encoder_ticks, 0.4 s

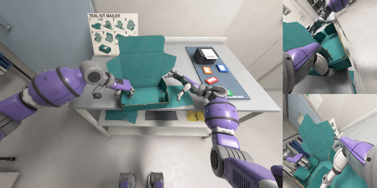R joints 38 16 12 76 94 -78 -11, 505 -157 899, -15 95 -26, 97 19 15, 96, tips 15 -37 106, 27 144 96, 4 120 123, -17 145 97. L joints 71 46 -62 109 69 -60 -20, 457 90 871, 5 7 -100, -32 95 5, 31, tips 14 -24 125, 24 -68 126, 7 -71 126, -10 -41 63. Torso joints 451. Base. Head 0 54. Camera 150 0 1326, 58 0 -81, 0 -100 0
2478,2226,2190,2907,3119,1159,1918,96,15,-37,106,27,144,96,4,120,123,-17,145,97,2855,2574,1338,3287,2829,1366,1820,31,14,-24,125,24,-68,126,7,-71,126,-10,-41,63,451,0,0,2048,2048,2668

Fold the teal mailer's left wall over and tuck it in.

2389,2189,2263,3025,3197,1156,1821,96,15,-37,106,28,143,97,4,120,123,-17,145,98,2856,2573,1337,3285,2828,1365,1821,18,15,-25,124,24,-69,126,7,-69,125,-10,-41,65,451,0,0,2048,2050,2667
